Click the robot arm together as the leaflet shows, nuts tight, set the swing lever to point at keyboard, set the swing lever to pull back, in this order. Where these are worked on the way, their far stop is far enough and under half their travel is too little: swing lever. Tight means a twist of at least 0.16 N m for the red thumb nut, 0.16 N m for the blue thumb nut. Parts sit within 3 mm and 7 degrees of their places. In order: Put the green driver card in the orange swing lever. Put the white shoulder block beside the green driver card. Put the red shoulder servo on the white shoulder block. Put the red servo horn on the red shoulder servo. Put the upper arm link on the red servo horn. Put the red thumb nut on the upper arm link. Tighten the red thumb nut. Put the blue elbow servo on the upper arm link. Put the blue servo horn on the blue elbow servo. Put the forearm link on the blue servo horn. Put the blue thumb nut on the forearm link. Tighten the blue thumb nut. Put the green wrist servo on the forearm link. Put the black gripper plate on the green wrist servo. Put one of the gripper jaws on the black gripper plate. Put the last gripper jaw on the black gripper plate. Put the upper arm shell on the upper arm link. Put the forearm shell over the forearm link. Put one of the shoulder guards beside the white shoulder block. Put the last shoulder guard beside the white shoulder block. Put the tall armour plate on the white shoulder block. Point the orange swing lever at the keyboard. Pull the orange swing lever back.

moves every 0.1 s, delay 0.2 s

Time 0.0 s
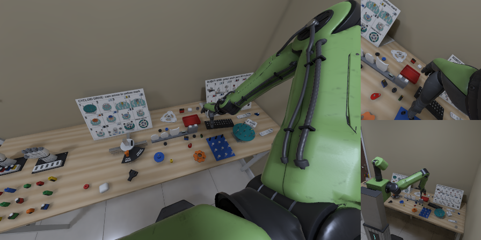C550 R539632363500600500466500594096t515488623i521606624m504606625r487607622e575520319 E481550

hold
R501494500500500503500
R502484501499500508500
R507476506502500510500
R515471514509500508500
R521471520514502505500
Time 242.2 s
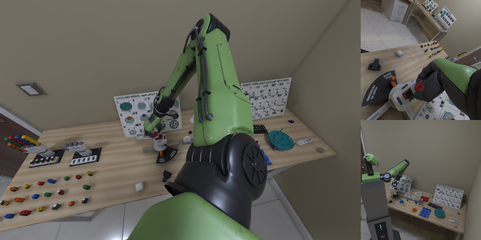C550 R466640343502599513418509444021t515526624i524561626m506562626r490540566e522529351 E442550

Rt501507499i500494499m500498499
Rt501511497i499492498m500495497r500500497
Rt501512497i499491497m500494497
Rt501512497m500494497r500500497
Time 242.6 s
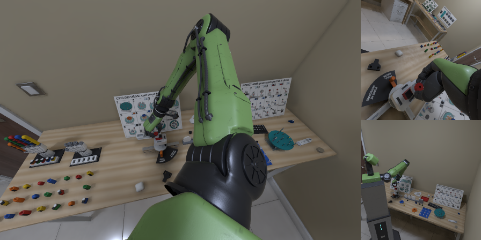C550 R466640343502599513418509444018t515528624i524561626m506561625r490540565e522529351 E442550

R500500500499507501500r500500497
R500500501496518501500t501513496i498491497
R500500502493526502500r500500497
R500500502491529503500m499493498r500501497
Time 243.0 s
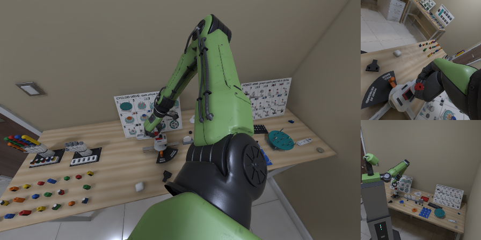C550 R466640343503599510412507454017t514529624i524560626m507561625r490540561e525530351 E442550

R501500502489529503500t503513497
R501500503488529503500
R501500502490522503500m500493497r500501498
R501500501495511502500
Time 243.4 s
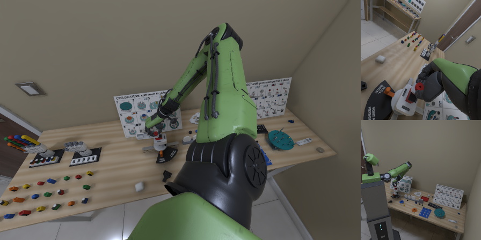C550 R466640343500600494400499493017t514529624i524560626m506561625r490541558e535535351 E442550

Rt501506499i499496499m500497499r500500499
Rt500499500i500499500m500499500r500499501
Rt500498500i500501500m500501500
R500500500t500497500i500502500m500503500
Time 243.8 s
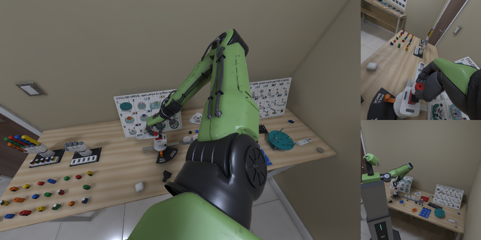C550 R466640344497599490400498503018t514528624i524561626m506562626r490541557e538537351 E442550

Rt500497500i500504500m500504500
Rt500495500i500509499m500507500r500500503
Rt501498500i499507499r500499505
Rr500499506
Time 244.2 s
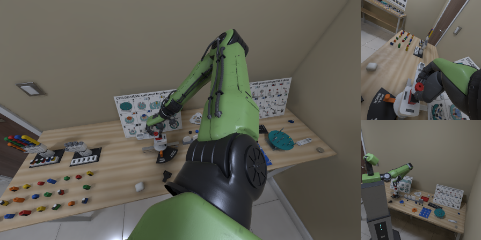C550 R466640344497599490400497503027t514524624i525566626m506566626r490541558e538537350 E442550

Rr500500505
hold
R500500499504491499500r500500502
R499500497512475496500
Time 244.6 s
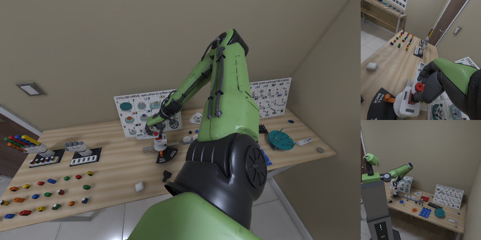C550 R466640344497599490400497503031t515524624i524570625m506570626r490540565e538537351 E442550

R498500496516462495500
R498500497514456496500
R499500498510465498500t500504500i500496500m500494499
R500499499504482499500
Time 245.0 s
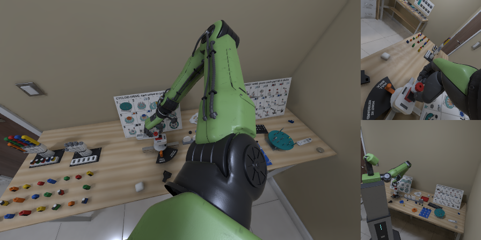C550 R466640343503600508410506457031t515524624i524570625m506570626r490540566e526530351 E442550

Rt500504500i500496500m500495500
R502500500500500500500t500498500i500496500m500496500
Ri500496500m500496500
Ri500496500m500499500
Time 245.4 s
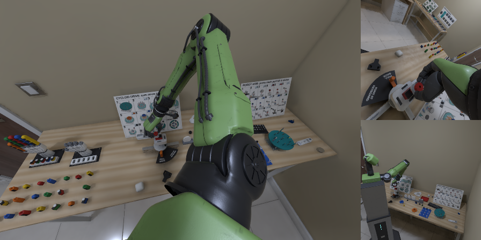C550 R466640343502599513418508444023t515527624i524565625m506564625r490540566e521529351 E442550

Ri500496500m500501500
R500500500t500501500i500499500m500499500
Rt501506499i500498499m500497499
Rt501511498i499496498m500494498r500500497
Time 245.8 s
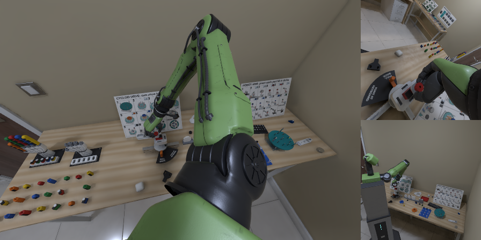C550 R466640343502599513417509444024t515524624i524562626m506563625r490540566e522529351 E442550

Rt501514497i499494498m500493497
Rt501511497r500500497
R500500500498506500500t501511497i499493498m499493497r500500497
R500500501496518501500m499492497r500500497
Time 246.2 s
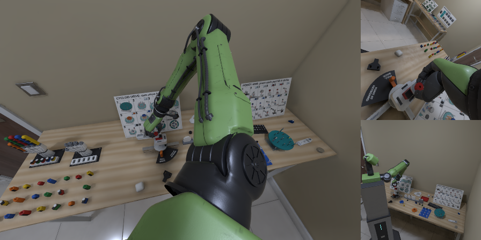C550 R466640343502599513417509444018t516529624i524562625m506561625r490540563e522529351 E442550

R500499501493527502500r500500497
R500499502491530503500t501507499i499496499m500495499r500501497
R500500502490529503500
R501500502488528503500m500495498r500501498
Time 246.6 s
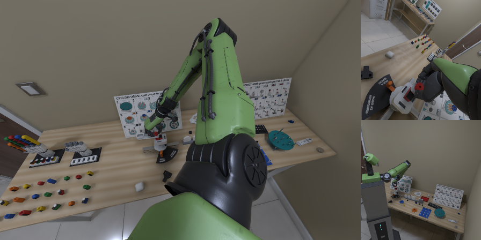C550 R466640343502600503404503473017t515529624i524561625m506561625r490540559e530532351 E442550

R500500502490522503500
R500500501495511502500
Rt500504499i500498499m500497499
Rt500501500i500501500m500500501r500500501
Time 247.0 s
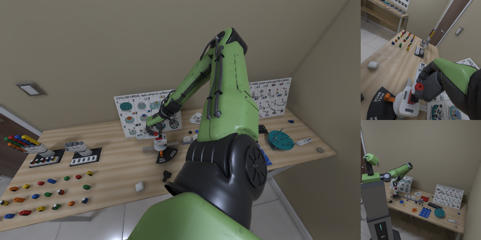C550 R466640344497599490400498503018t515529624i524561625m506561625r490541557e537537351 E442550

Rt500499500i500502500m500502500
Rt500497500i500503500m500503500
Rt500496500i500504500m500504500
Rt500495500i500506500m500507500r500499502
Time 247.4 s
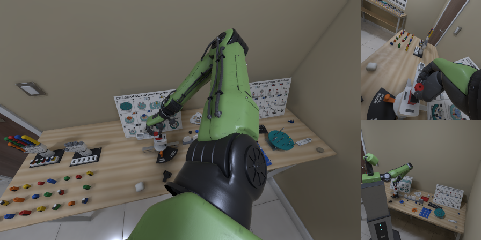C550 R466640344497599490400498503022t515527624i524563625m506563626r490541558e537537351 E442550

Rt500499500r500499505
Rr500499506
R500500499504491499500r500500505
R500500498511475496500
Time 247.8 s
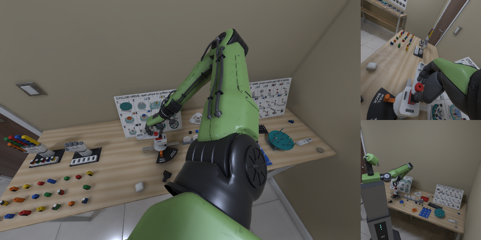C550 R466640344497599490400498503031t515524624i524569625m506570626r490540562e537537351 E442550

R499500497515462495500r500500502
R498500496515456496500
R499500497510465498500
R500499499504482499500
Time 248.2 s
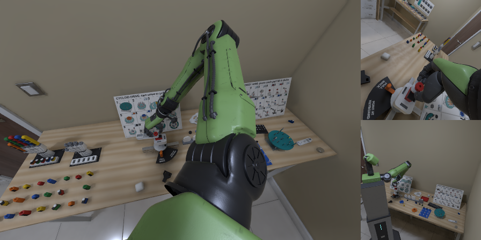C550 R466640343503600509410506458031t515524624i524569625m506570626r490540566e526530351 E442550

hold
R501500500
hold
hold
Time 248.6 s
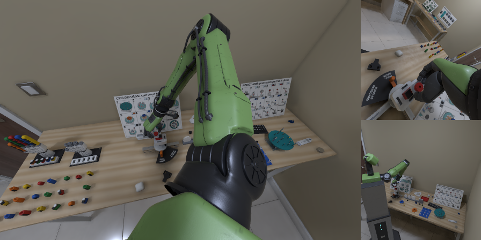C550 R466640343502599513418509444031t515524624i524569625m506570626r490540566e521529351 E442550

Rt500503500i500497500m500495499
Rt500504500i500496500m500494499
Rt500504500m500495500
Rt500504500i500496500m500496500
